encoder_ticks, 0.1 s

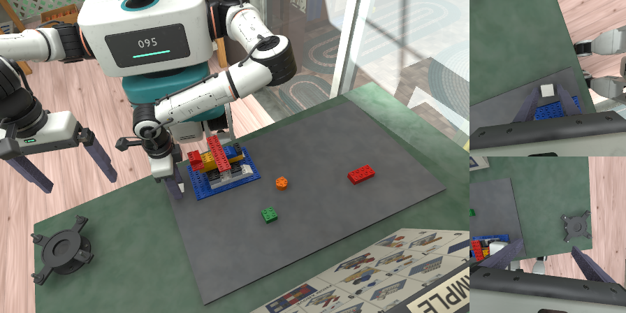R joints 121 29 -103 82 -64 97 -129, 495 -155 237, 0 0 -100, 0 -100 0, 128. L joints 98 12 -104 99 96 -76 -3, 400 0 23, 0 0 -100, -100 -4 0, 48. Torso joints 348. Base. Camera 895 177 718, -64 0 -77, 13 99 -10
3422,2378,877,2975,1319,3146,581,128,3165,2190,859,3178,3139,1180,2018,48,348,0,0,2048

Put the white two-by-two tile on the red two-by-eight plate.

3422,2378,877,2976,1319,3146,581,128,3164,2190,858,3177,3138,1181,2018,7,348,0,0,2048
